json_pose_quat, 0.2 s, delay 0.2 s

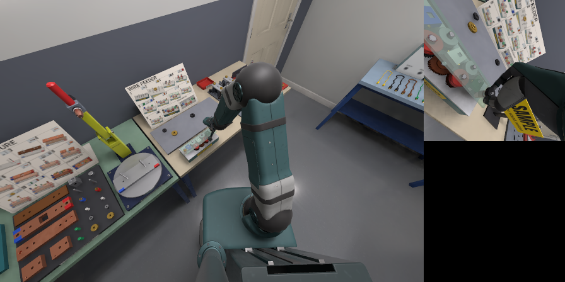R 556 156 99, 22 -25 -94, 74 67 0, 11, tips 18 28 124, 15 65 125, 7 44 63. Base. Head -2 57. Camera 10 171 804, 54 -1 -84, -3 -100 0
{"arm": {"position": [0.556, 0.156, 0.099], "rotation": [0.155, 0.400, 0.900, -0.071], "gripper": 0.011, "thumb": [0.018, 0.028, 0.124], "index": [0.015, 0.065, 0.125], "middle": [0.007, 0.044, 0.063]}, "base": [0.000, 0.000, 0.000], "head": [-0.027, 1.000]}

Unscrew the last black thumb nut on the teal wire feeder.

{"arm": {"position": [0.556, 0.157, 0.100], "rotation": [0.182, 0.370, 0.908, -0.075], "gripper": 0.015, "thumb": [0.018, 0.024, 0.124], "index": [0.015, 0.068, 0.125], "middle": [0.007, 0.044, 0.064]}}
